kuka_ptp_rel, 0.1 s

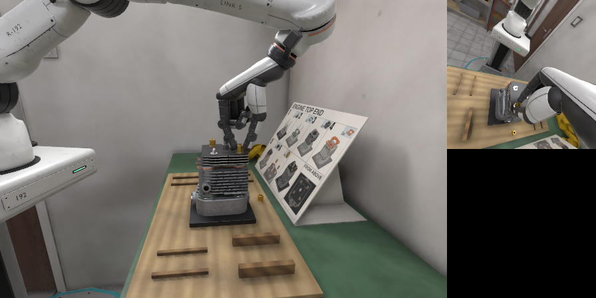R joints -9 51 53 -41 142 147, 626 123 1005, 0 0 -100, -97 23 0, 1, tips 22 50 177, 22 83 178, 9 62 106, -14 57 93, -30 55 84. Torso joints 548. Base. Camera 686 -410 1144, -18 94 -28, 98 18 -1

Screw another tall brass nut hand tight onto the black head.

PTP_REL {A1 -0.38, A2 0.30, A3 -0.53, A4 -2.18, A5 1.38, A6 -2.87}
GRIP(0.1)
SET_thumb({thumb_x -0.1, thumb_y -3.9, thumb_z -0.1})
SET_index({index_x -0.2, index_y 3.6, index_z -0.5})
